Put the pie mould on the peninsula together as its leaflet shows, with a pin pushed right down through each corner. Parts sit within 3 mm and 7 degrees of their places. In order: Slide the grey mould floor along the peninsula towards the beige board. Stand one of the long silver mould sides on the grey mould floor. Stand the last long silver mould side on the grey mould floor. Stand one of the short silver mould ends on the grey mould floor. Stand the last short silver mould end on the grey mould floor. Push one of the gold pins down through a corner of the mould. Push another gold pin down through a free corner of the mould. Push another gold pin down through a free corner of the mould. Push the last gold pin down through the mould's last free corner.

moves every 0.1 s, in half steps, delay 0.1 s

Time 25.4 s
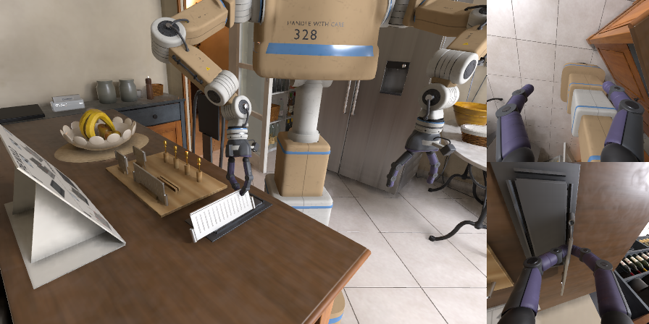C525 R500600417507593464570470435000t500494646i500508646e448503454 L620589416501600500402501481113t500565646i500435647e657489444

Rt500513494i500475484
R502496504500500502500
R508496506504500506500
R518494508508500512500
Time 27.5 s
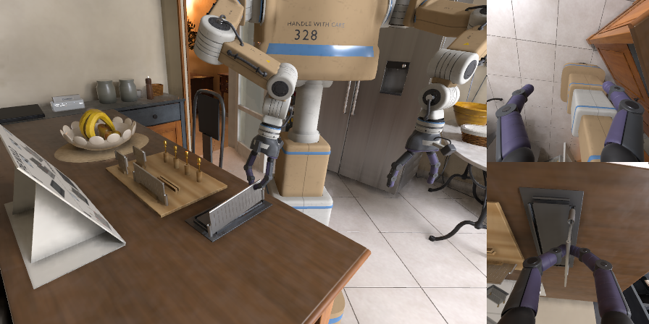C525 R511597422478597486573507432000t500493646i500507645e482501436 L620589416501600500402501481113t500565646i500435647e657489444

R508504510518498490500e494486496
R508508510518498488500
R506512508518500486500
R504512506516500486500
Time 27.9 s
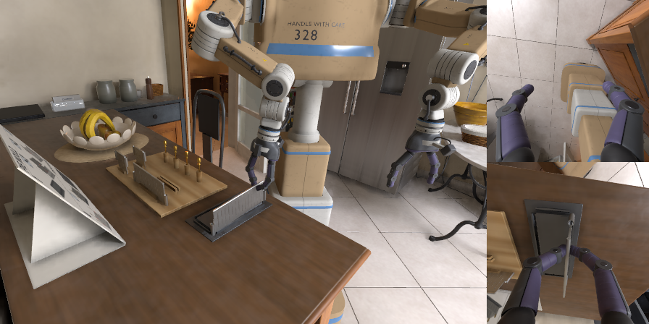C525 R513599423486599498574509434000t500493646i500507645e480499436 L620589416501600500402501481113t500565646i500435647e657489444

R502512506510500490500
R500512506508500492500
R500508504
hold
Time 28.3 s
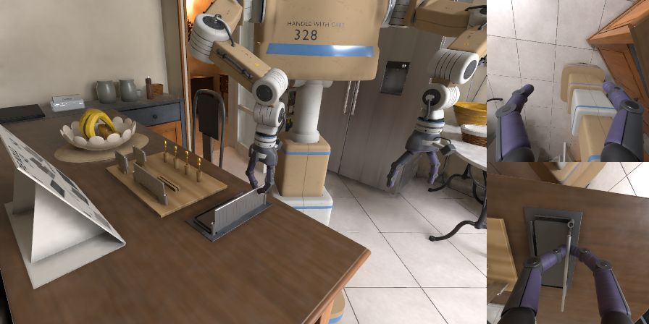C525 R514602424493600506575509434000t500493646i500507645e478501437 L620589416501600500402501481113t500565646i500435647e657489444

Ri500478488
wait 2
Rt500508497i500488495
R500498504t500499500i500499500
Rt500498500i500502500
Rt500496500i500504500
Rt500488499i500511500
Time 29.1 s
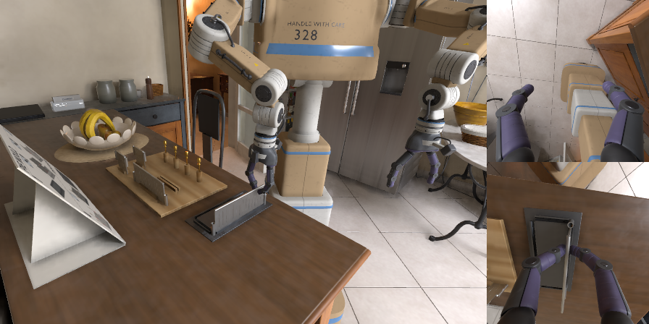C525 R514602424494600506575509434001t500491647i500508645e478501437 L620589416501600500402501481113t500565646i500435647e657489443

R500496502t500485499i500517500
Rt500490499i500512501
Rt500496500i500505501
R498486502t500501500i500499501
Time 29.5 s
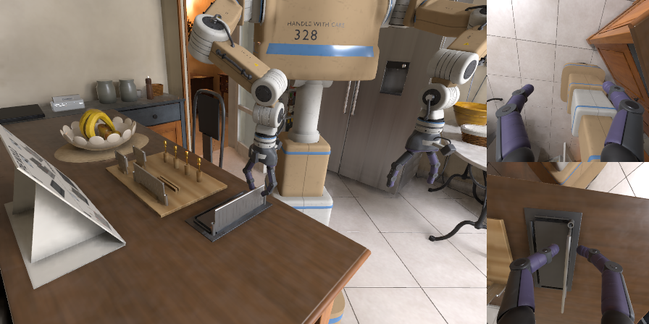C525 R514602424494600506575509434028t500477646i500522646e478501437 L620589416501600500402501481113t500565646i500435647e657489444

R498464502
R496438504500498500500
R490416506500496500500e476446491
R474422511502488498500e468434493
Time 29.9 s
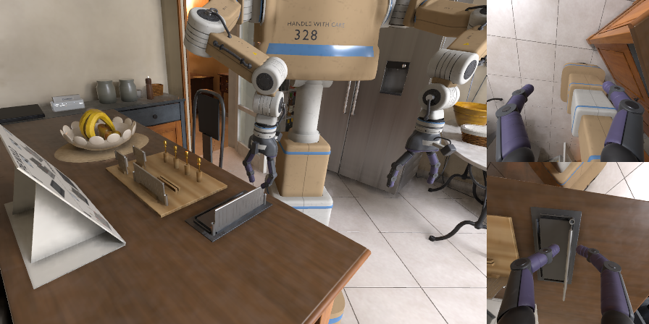C525 R513593424494600506575508435026t500478646i500521647e475497436 L620589416501600500402501481113t500565646i500435647e657489444

R452448513502476498500e454446503
R434474515502468498500e444470515
R424492518502464498500e437482525
R422498520502462498500
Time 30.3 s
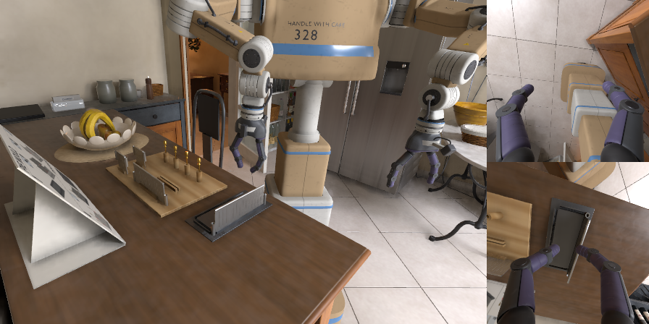C525 R503584427494600505586507450026t500478646i500521647e465487437 L620589416501600500402501481113t500565646i500435647e657489444

R424498518502462498500
R422498518502462498500
R426498518500464496500
R428498520500464498500
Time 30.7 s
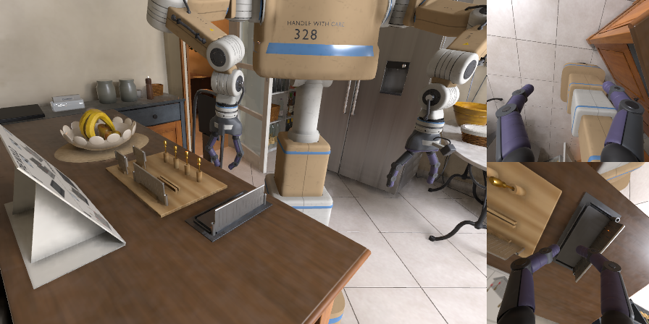C525 R486584430495600505597506475026t500478646i500521647e451484445 L620589416501600500402501481113t500565646i500435647e657489444

R426498518500462498500
R426498518500462498500
R428496518500464498500
R428494518500462498500
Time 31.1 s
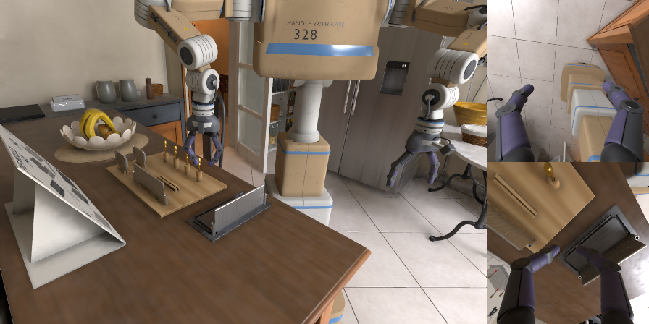C525 R470584433496600503600504502025t500478646i500521647e439482455 L620589416501600500402501481113t500565646i500435647e657489444

R426496518498462498500
R426496518498462500500
R426496516500462500500
R426496518500464500500
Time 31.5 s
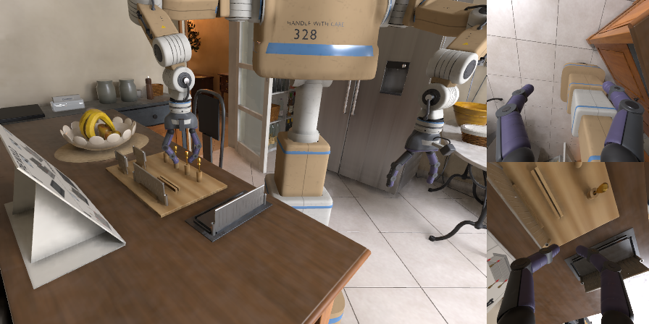C525 R455584436497600502596502529025t500478646i500521647e431480467 L620589416501600500402501481113t500565646i500435647e657489444

R422498520498464498500
R424498520498462498500
R426496520498462500500
R428502518498464500500
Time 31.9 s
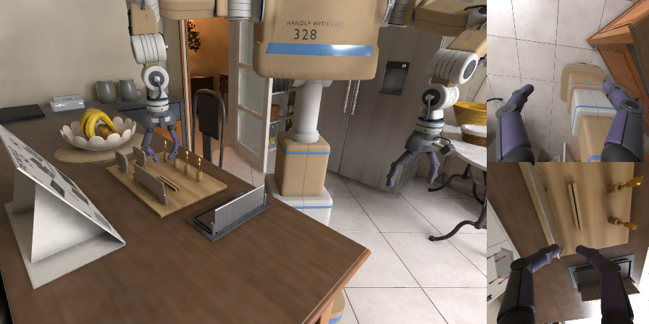C525 R438584440499600501585501553025t500478646i500521647e426479477 L620589416501600500402501481113t500565646i500435647e657489444

R430516518498464500500
R448530513500472500500
R474536509
R494530504498496502500
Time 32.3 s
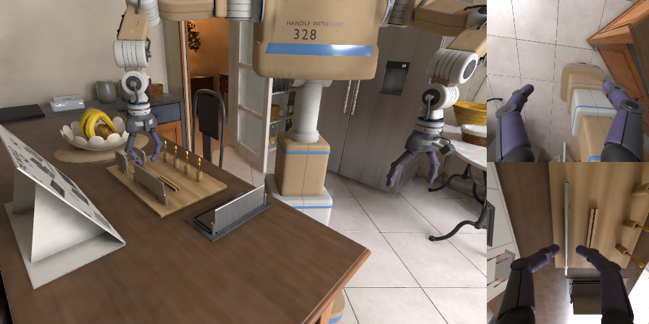C525 R425589442500600500571500570025t500478646i500521647e425480481 L620589416501600500402501481113t500565646i500435647e657489444

R500516504498498502500
R502504504
hold
hold
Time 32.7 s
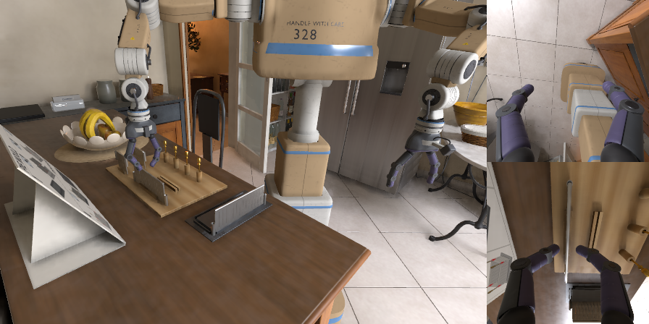C525 R425593442499600500570501571025t500478646i500521647e425482480 L620589416501600500402501481113t500565646i500435647e657489444

hold
hold
hold
R504496500
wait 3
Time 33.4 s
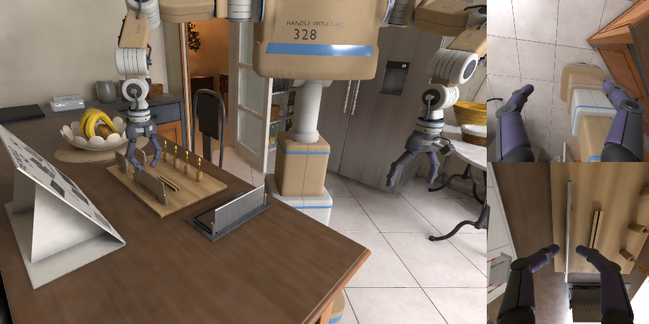C525 R425593442499600500570501571025t500478646i500521647e425482479 L620589416501600500402501481113t500565646i500435647e657489444

R504508502t500505500i500495500
R504522500
R504534498t500505500i500495500
R504536500t500505500i500495500
